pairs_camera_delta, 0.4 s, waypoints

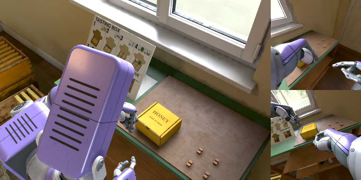R -64 294 1057, -31 -10 95, 92 -29 27, 0, tips 33 78 95, 29 110 121, 5 40 64, -10 37 59. L -19 154 1077, 18 92 34, -93 27 -25, 0, tips 8 -48 122, 18 -46 124, 6 -43 74, -10 -40 66. Base. Camera 1071, 0 -69 -72

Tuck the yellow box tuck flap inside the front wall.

R: position x=+1 y=-1 z=+3 rotation rx=-0.2 ry=-0.1 rz=+0.0 thumb thumb_x=+0 thumb_y=+1 thumb_z=+0 index index_x=+0 index_y=+0 index_z=+0 middle middle_x=+0 middle_y=+0 middle_z=+0 ring ring_x=+0 ring_y=+0 ring_z=+0 | L: position x=+1 y=-1 z=+4 rotation rx=-0.3 ry=-0.1 rz=+0.1 thumb thumb_x=+7 thumb_y=+5 thumb_z=+2 index index_x=-1 index_y=-5 index_z=+2 middle middle_x=+0 middle_y=+0 middle_z=+0 ring ring_x=+0 ring_y=+0 ring_z=+0 | base forward=+2 left=+1 turn_left=+0.0
